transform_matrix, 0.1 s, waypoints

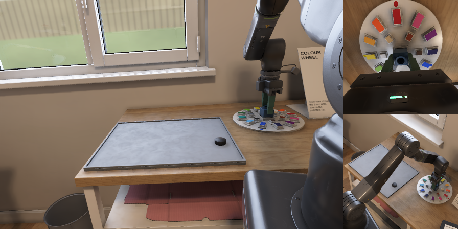R 685 6 48, 0 0 -100, -97 -24 0, 39. Base. Camera -145 159 312, 91 27 -32, 26 -96 -7
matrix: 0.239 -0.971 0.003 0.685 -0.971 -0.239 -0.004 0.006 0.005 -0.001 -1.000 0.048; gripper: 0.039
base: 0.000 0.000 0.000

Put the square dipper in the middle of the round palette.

matrix: 0.251 -0.968 0.002 0.685 -0.968 -0.251 -0.004 0.007 0.004 -0.001 -1.000 0.046; gripper: 0.031
